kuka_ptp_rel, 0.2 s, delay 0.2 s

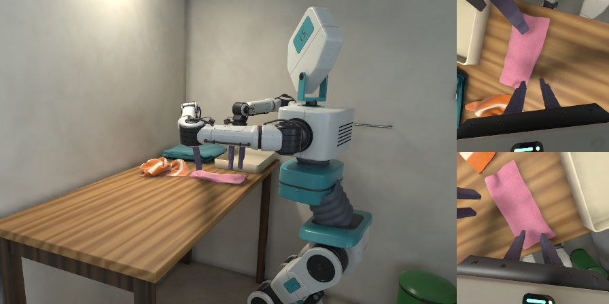R joints 100 23 -94 103 -80 82 103, 411 -28 871, 0 10 -100, -39 -92 -9, 41. L joints 89 28 -80 79 -84 90 -88, 528 91 878, -3 -22 -97, -64 75 -15, 37. Torso joints 263. Base. Camera -400 1242 1290, 54 -81 -23, -82 -56 4

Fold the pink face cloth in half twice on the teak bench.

R: PTP_REL {A1 0.75, A2 -3.40, A3 -0.39, A4 -0.06, A5 -0.85, A6 1.62, A7 -3.22}
R: GRIP(33.7)
L: PTP_REL {A1 0.00, A2 -1.75, A3 -0.11, A4 -2.72, A5 -0.28, A6 0.33, A7 -5.74}
L: GRIP(32.0)
